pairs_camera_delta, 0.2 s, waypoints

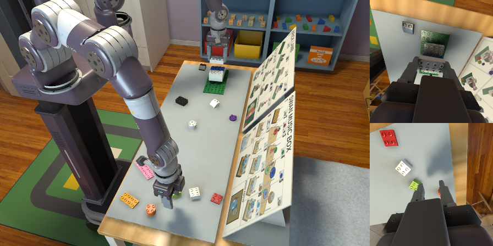R -42 231 896, 6 71 70, -35 67 -65, 40. L 152 -304 1365, 5 72 70, 96 17 -23, 63. Base. Camera 873, -6 -71 -70

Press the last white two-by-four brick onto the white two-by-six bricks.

R: position x=+0 y=+0 z=+0 | L: position x=+8 y=-2 z=+18 rotation rx=+0.6 ry=-1.1 rz=-1.8 grip=-10 | base forward=+0 left=+0 turn_left=+0.0
